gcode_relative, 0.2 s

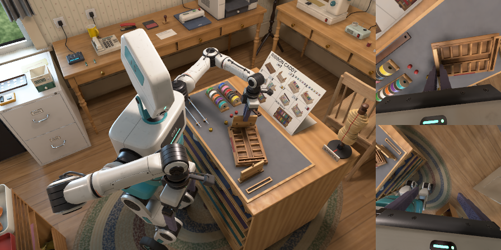R 326 -296 416, 0 0 -100, 0 -100 0, 128. L 351 411 116, -9 -5 -99, 47 -88 0, 9. Base. Camera 533 -607 1212, -31 59 -75, 91 41 -6

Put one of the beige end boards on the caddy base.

T2 G91 G1 X-3.3 Y-1.7 Z-2.7 A1.0 B-2.0 C-0.1 S0.1
